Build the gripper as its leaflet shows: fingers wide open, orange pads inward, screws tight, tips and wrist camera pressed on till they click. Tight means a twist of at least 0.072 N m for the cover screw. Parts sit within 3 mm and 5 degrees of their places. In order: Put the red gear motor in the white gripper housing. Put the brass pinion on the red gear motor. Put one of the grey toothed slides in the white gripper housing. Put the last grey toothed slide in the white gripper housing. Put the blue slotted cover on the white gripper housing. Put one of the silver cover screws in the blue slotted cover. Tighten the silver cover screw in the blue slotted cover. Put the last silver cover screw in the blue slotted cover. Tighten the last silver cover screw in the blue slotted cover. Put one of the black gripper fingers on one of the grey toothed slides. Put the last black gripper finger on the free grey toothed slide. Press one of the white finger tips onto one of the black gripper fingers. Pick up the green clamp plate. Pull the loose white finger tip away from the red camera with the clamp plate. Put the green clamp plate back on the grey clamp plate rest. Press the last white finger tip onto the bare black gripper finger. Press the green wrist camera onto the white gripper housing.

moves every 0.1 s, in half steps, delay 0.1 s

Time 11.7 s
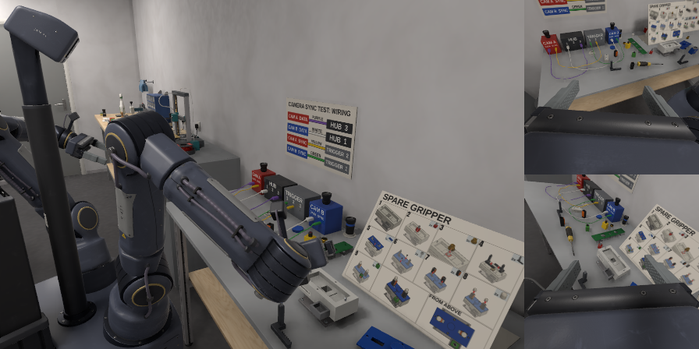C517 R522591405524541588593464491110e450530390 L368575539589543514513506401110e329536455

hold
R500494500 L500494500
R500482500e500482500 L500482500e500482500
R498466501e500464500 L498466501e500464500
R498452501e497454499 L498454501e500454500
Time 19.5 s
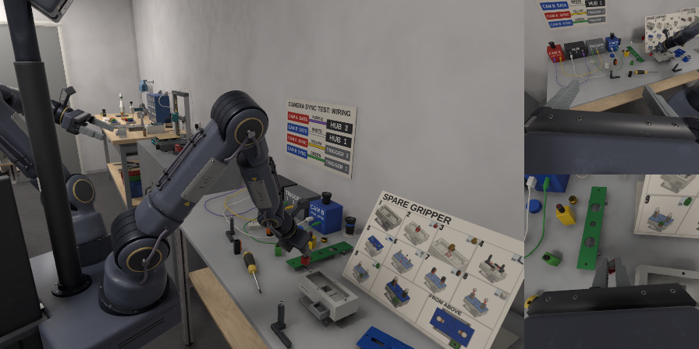C517 R536632478549577541565500424011e488522416 L369554539589544514513505401110e329514455

R523470430500534500500
R524490423500536500500
R524498423500536500500
R523502430498534501500
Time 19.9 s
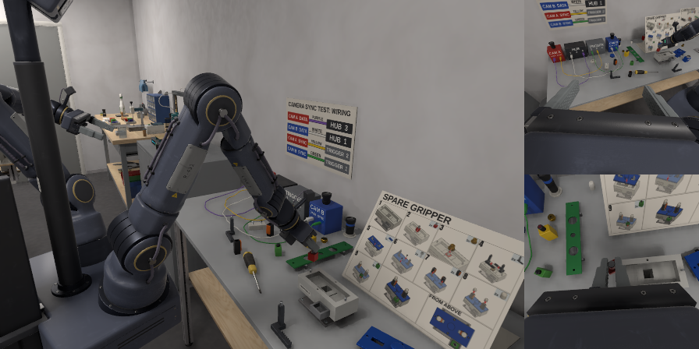C517 R540624465557577529545500411011e478515413 L368554539589543514512505401110e329514455

R520504435498534501500
R519502442500532500500
R515502449500528500500
R509508467500518500500
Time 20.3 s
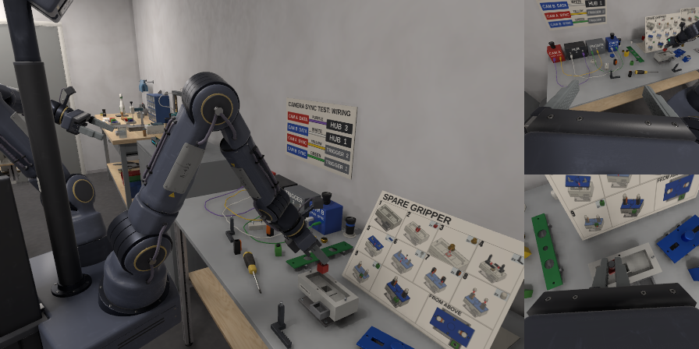C517 R545625451562577514522500402011e477515413 L368554539589543514512505401110e329514455

R504516483500510500500
R502512493
hold
hold
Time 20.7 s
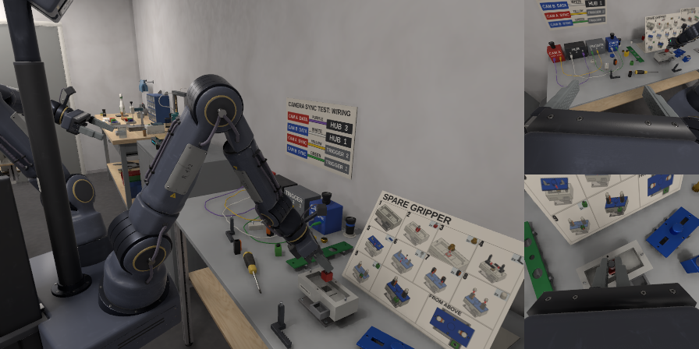C517 R547627447563577508513500401011e479516413 L369554539589543514512505401110e329514455

hold
R497500499
R499502498499500498500
R501504497
R500504500
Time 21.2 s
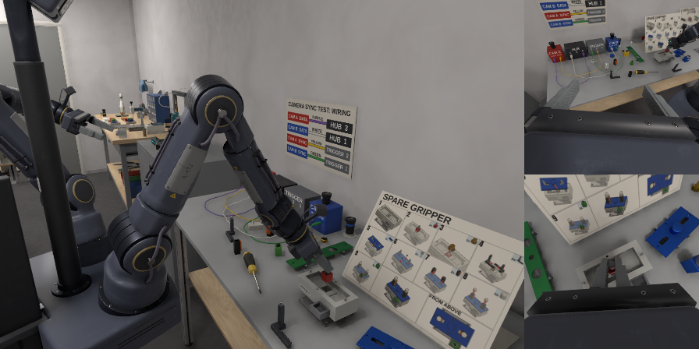C517 R547628446564577508513500401011e479516413 L368554539589543514512505401110e329514455

R499506498
R499508498
R499508498
R500508500
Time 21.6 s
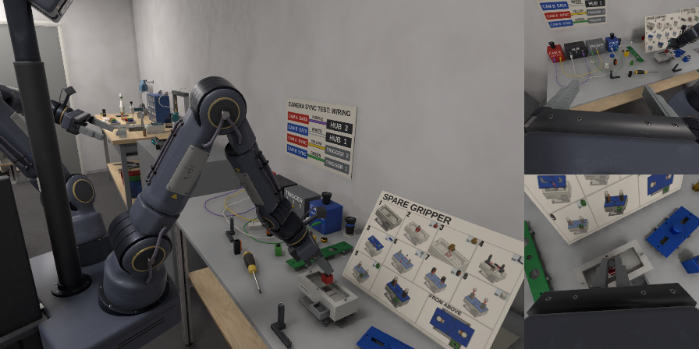C517 R547629446564577508513500401011e481517414 L368554539589543514512505401110e329514455

R498510501
R497510499
R497510499
R499510498
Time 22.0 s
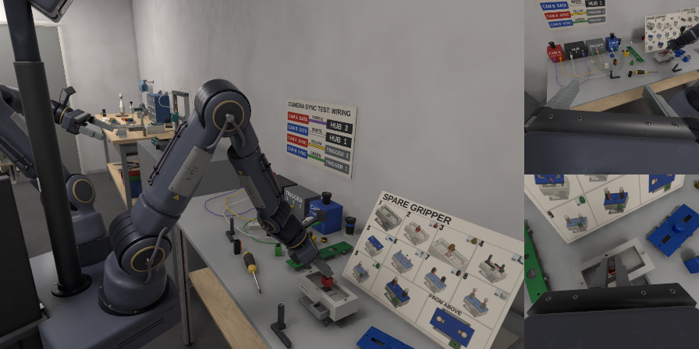C517 R547632446564577508513500401011e482518414 L369554539589543514512505401110e329514455

R500508500
R500508500
R497510499
R497510499
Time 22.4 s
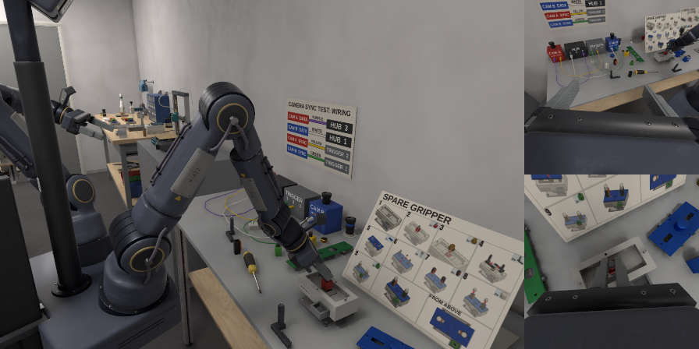C517 R547634446564577508513500401011e484520415 L369554539589543514512505401110e329514455

R497508499
R499510498
R499510498
R497510499
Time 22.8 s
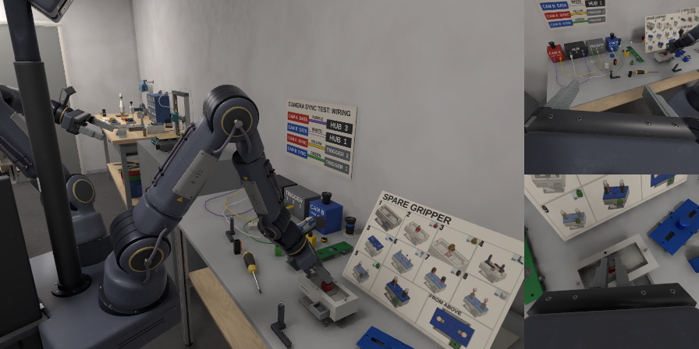C517 R547636446564576508513500401011e486521415 L369554539589543514512505401110e329514455

R498508501
R497508499
R499510498
R499510498
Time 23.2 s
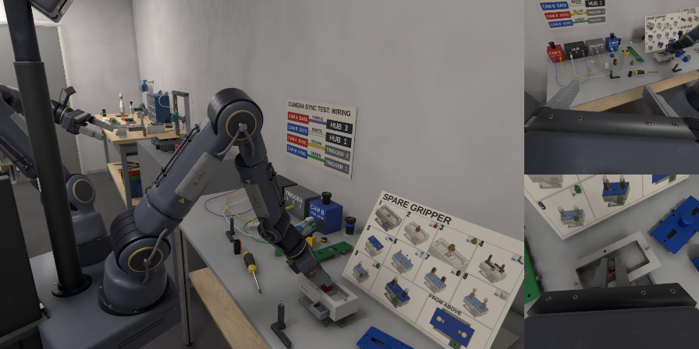C517 R547638446564576508513500401011e488523416 L369554539589543514512505401110e329514455

R499510498
R497508499
R497506499
hold
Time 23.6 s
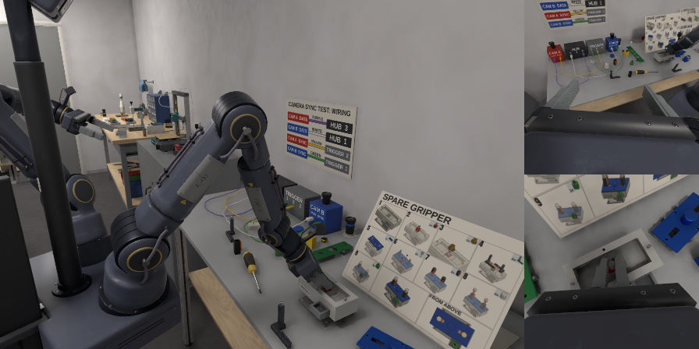C517 R547641446564576508513500401011e490524416 L369554539589543514512505401110e329514455

R499498498
hold
hold
hold
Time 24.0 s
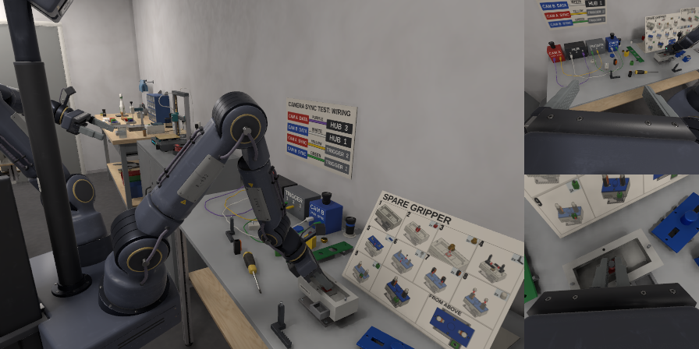C517 R547641446564577508513500401011e490524416 L369554539589543514512505401110e329514455

hold
hold
R498500501500500500515
R498500501500500500513
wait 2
R499498498
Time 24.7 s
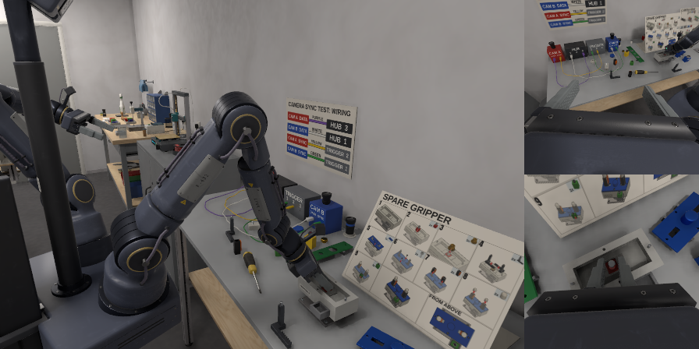C517 R547641446564577508513500401026e490524416 L369554539589543514512505401110e329514455

hold
hold
hold
R503480497
R509462490500500500540
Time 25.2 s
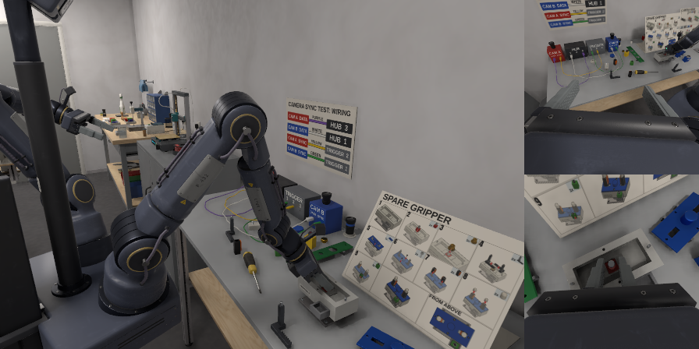C517 R547641446564577508513500401024e490524416 L369554539589543514512505401110e329514455

R532460471501498497540
R556470451501496497540
R580484445501496497539
R593490450500496496500
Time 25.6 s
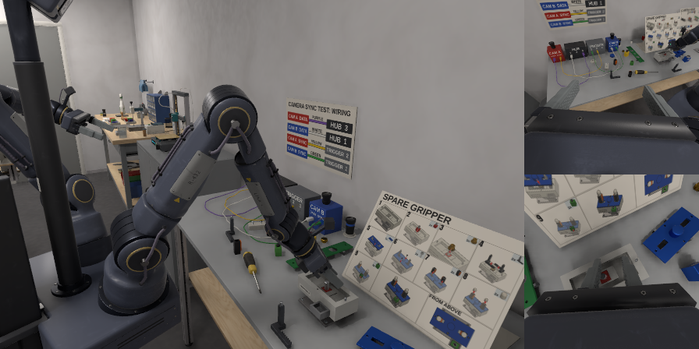C517 R554634441564576510514500401042e486521412 L368554539589543514512505401110e329514455

R603494455
R605494461500496496500
R598496459500496496500
R593500450500496496500
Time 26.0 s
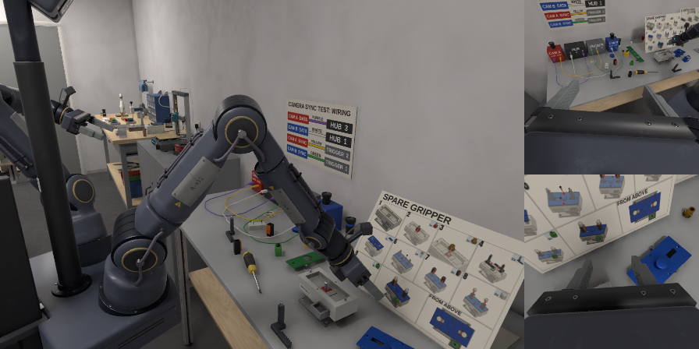C517 R575632431566574512517500401066e492526409 L369554539589543514512505401110e329514455

R588502437500496496500
R578504424500496496500
R563508412502498495500
R550510405502498495500
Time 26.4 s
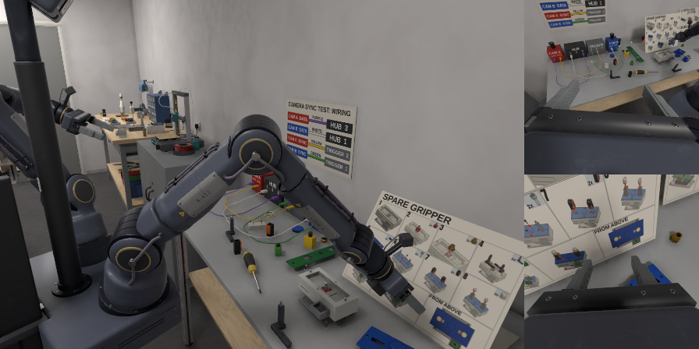C517 R594633419567573513520500402066e500535402 L369554539589543514512505401110e329514455

R541512399500496496500
R541514399500496496500
R543516403502496495500
R546518406500496496500e512566440
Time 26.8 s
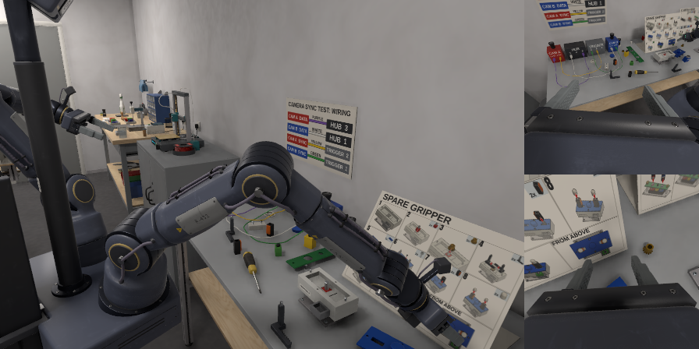C517 R604636398569571516522500402066e503545387 L369554539589543514512505401110e329514456

R547518420500498496500e517568460
R545520443500498496500
R534522464
R519522482
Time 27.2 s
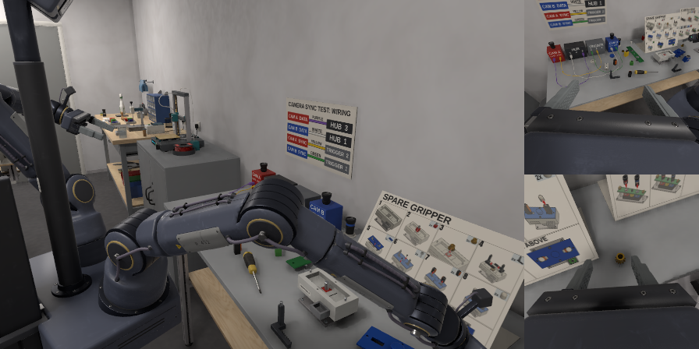C517 R614641382570569518525500403066e507559378 L369554539589543514512505401110e329514455

R504512494
hold
R498496501
hold
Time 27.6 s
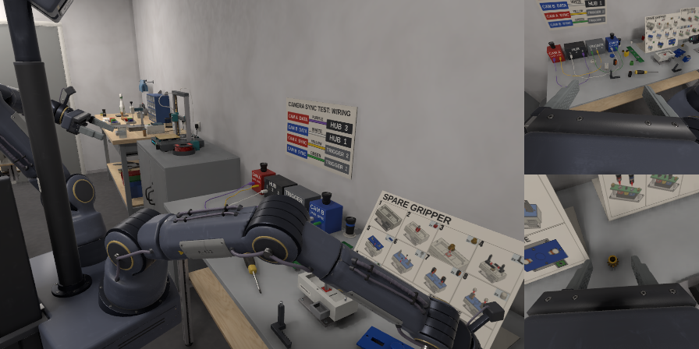C517 R616644379571569518525500403066e508564378 L369554539589544514512506401110e329514455

R501500502500500500468
R507506502
R514516503
R518526504
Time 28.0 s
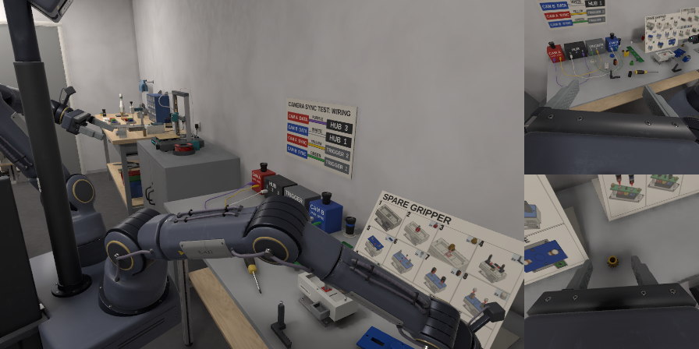C517 R617645379571569518525500403066e509565378 L369554539589544514512506401110e329514455

R521534505
R517532504
R510528503
R505516502
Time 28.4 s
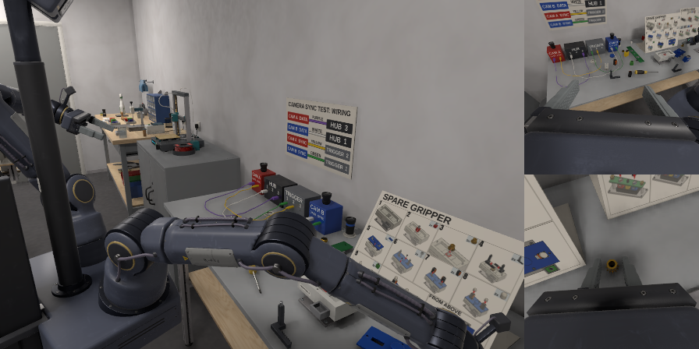C517 R622651380570569518525500403034e512574381 L369554539589544514512506401110e329514455

R503508501
R501502502
R498500501
hold
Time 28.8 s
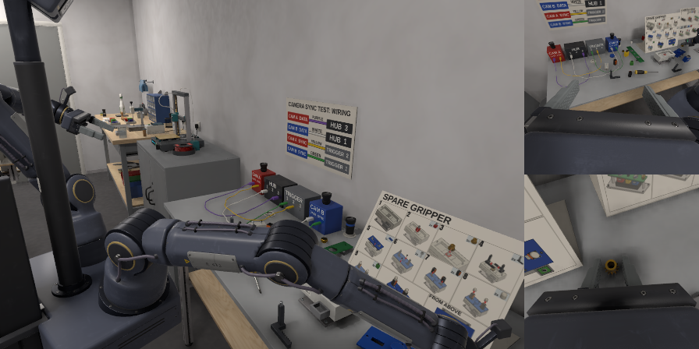C517 R623654380571569518525500403034e513577381 L369554539589544514512506401110e329514455

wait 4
R496496501
hold
R498496501
hold
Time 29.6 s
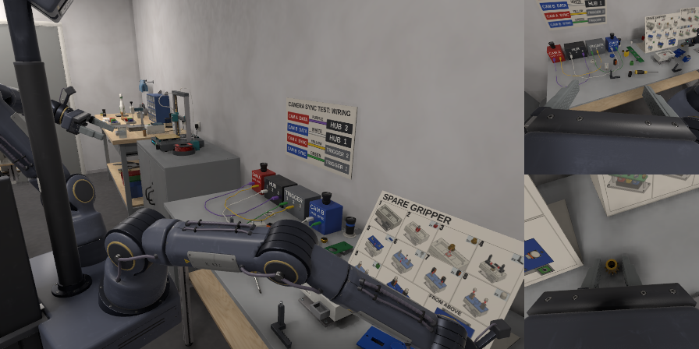C517 R623654380571569518525500403034e513577381 L369554539589544514512506401110e329514455

hold
R498498501502500499466
hold
hold
hold
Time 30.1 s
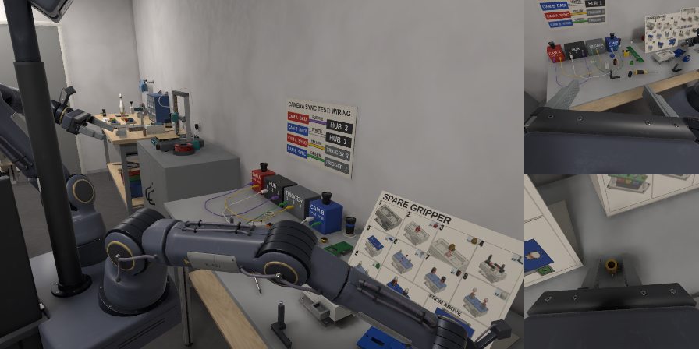C517 R623654380571568518525501403034e513577381 L369554539589544514512506401110e329514455

hold
hold
hold
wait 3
R493476505
